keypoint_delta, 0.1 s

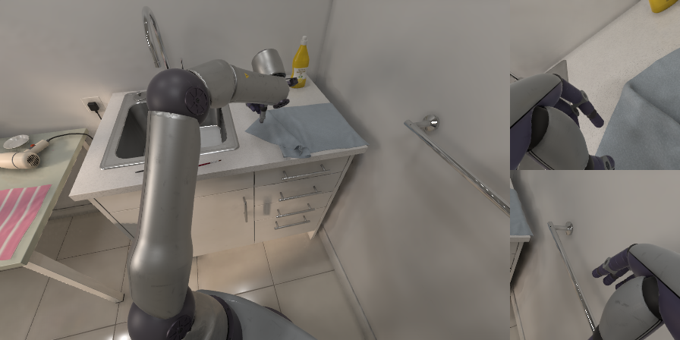R 409 217 192, 0 100 0, 62 0 78, 106, tips 16 -12 136, 28 115 137, 5 116 138, -18 116 134. L 15 455 675, 1 100 0, 31 0 -95, 17, tips 17 -24 137, 25 -78 138, 6 -37 98, -11 -30 88. Head 27 49. Camera 1442, 0 75 66, 100 0 0

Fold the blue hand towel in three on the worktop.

L490499504503501497497501505t500500500i500500500m500500500r500500500 E499500
